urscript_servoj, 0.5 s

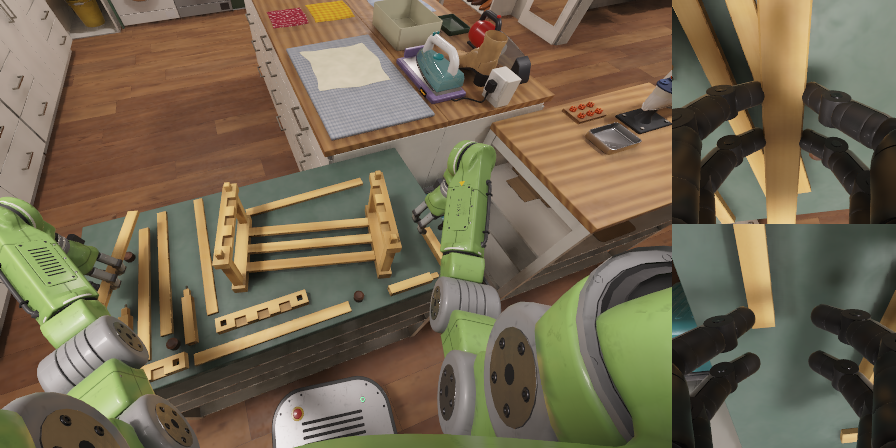R joints 24 1 45 61 135 134 12, 506 -361 91, 5 7 -100, -10 99 6, 36, tips 18 -26 146, 18 26 147, -18 26 147, -18 -26 146. L joints 36 8 53 44 134 133 -3, 483 478 118, 1 -5 -100, 14 99 -5, 21, tips 19 18 146, 18 -19 146, -18 -19 146, -18 18 145. Torso joints 760. Base. Camera 103 -13 794, 54 -10 -84, -19 -98 0
servoj([0.4132, 0.0088, 0.7898, 1.0716, 2.3553, 2.3449, 0.2116]) # right
rq_move(182) # right
set_thumb([0.018, -0.026, 0.146]) # right
set_index([0.018, 0.026, 0.147]) # right
set_middle([-0.018, 0.026, 0.147]) # right
set_ring([-0.018, -0.026, 0.146]) # right
servoj([0.6339, 0.1439, 0.9178, 0.7599, 2.3319, 2.3267, -0.0483]) # left
rq_move(212) # left
set_thumb([0.019, 0.018, 0.146]) # left
set_index([0.018, -0.019, 0.146]) # left
set_middle([-0.018, -0.019, 0.146]) # left
set_ring([-0.018, 0.018, 0.145]) # left
set_torso([0.760])
set_base([0.000, 0.000, 0.0000])

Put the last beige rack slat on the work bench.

servoj([0.6962, 0.4027, 0.5048, 0.6905, 2.5090, 1.9443, 0.3810]) # left
rq_move(243) # left
set_thumb([0.019, -0.013, 0.130]) # left
set_index([0.018, 0.022, 0.121]) # left
set_middle([-0.018, 0.022, 0.121]) # left
set_ring([-0.018, -0.022, 0.121]) # left
set_base([0.000, 0.000, 0.0001])
